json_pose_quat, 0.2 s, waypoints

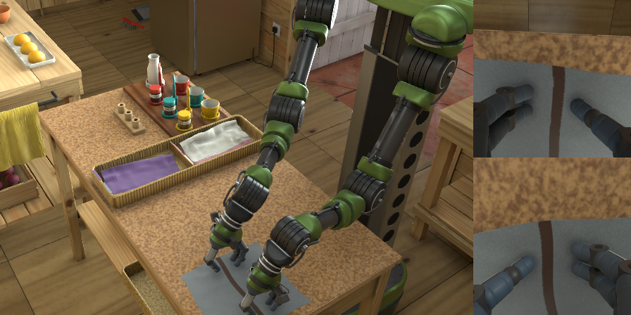R 676 166 17, -3 0 -100, -100 7 3, 38, tips 0 -28 144, 12 28 146, -12 28 146. L 683 337 17, -2 0 -100, 100 -5 -2, 39, tips 0 28 145, 12 -27 147, -12 -28 147. Base. Camera 1273 999 1183, -47 -63 -61, -82 57 3
{"right": {"position": [0.676, 0.166, 0.017], "rotation": [0.008, 0.682, -0.731, -0.010], "gripper": 0.038, "thumb": [0.000, -0.028, 0.144], "index": [0.012, 0.028, 0.146], "middle": [-0.012, 0.028, 0.146]}, "left": {"position": [0.683, 0.337, 0.017], "rotation": [0.008, -0.724, -0.690, 0.008], "gripper": 0.039, "thumb": [0.000, 0.028, 0.145], "index": [0.012, -0.027, 0.147], "middle": [-0.012, -0.028, 0.147]}, "base": [0.000, 0.000, 0.000]}

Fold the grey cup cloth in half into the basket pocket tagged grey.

{"right": {"position": [0.675, 0.166, 0.011], "rotation": [0.014, 0.682, -0.731, -0.014], "gripper": 0.017, "thumb": [0.000, -0.015, 0.141], "index": [0.012, 0.017, 0.144], "middle": [-0.012, 0.017, 0.144]}, "left": {"position": [0.682, 0.336, 0.010], "rotation": [0.014, -0.724, -0.689, 0.015], "gripper": 0.018, "thumb": [0.000, 0.015, 0.142], "index": [0.012, -0.016, 0.144], "middle": [-0.012, -0.017, 0.144]}}
